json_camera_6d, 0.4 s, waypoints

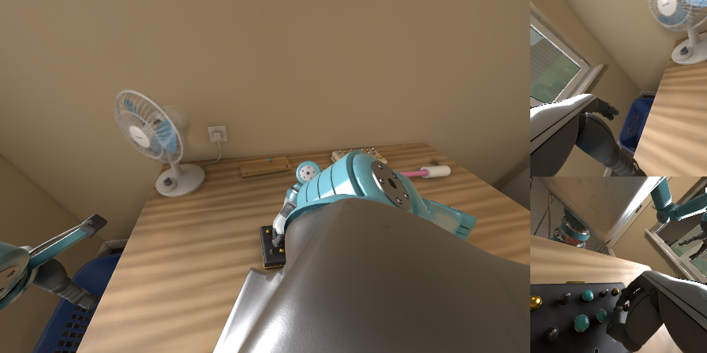R 56 196 547, -4 77 63, -69 44 -58, 1, tips 18 34 106, 18 57 108, 6 44 63. L -335 184 299, 0 75 67, 93 25 -28, 96, tips 15 12 123, 21 -106 124, 4 -106 125. Base. Head -68 42. Camera 562, 0 -75 -67
{"right": {"position": [0.056, 0.196, 0.547], "rotation": [0.725, 0.457, -0.515, -0.687, 0.440, -0.578], "gripper": 0.001, "thumb": [0.018, 0.034, 0.106], "index": [0.018, 0.057, 0.108], "middle": [0.006, 0.044, 0.063]}, "left": {"position": [-0.335, 0.184, 0.299], "rotation": [0.377, -0.617, 0.690, 0.926, 0.250, -0.283], "gripper": 0.096, "thumb": [0.015, 0.012, 0.123], "index": [0.021, -0.106, 0.124], "middle": [0.004, -0.106, 0.125]}, "base": [0.000, 0.000, 0.000], "head": [-1.182, 0.730]}

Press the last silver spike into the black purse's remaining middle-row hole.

{"right": {"position": [0.056, 0.198, 0.549], "rotation": [0.725, 0.457, -0.515, -0.687, 0.440, -0.578], "gripper": 0.000, "thumb": [0.018, 0.038, 0.104], "index": [0.019, 0.051, 0.105], "middle": [0.006, 0.045, 0.063]}, "left": {"position": [-0.336, 0.184, 0.298], "rotation": [0.378, -0.617, 0.690, 0.926, 0.252, -0.282], "gripper": 0.096, "thumb": [0.015, 0.012, 0.123], "index": [0.021, -0.106, 0.124], "middle": [0.004, -0.106, 0.125]}, "base": [0.000, 0.000, 0.000], "head": [-1.180, 0.731]}
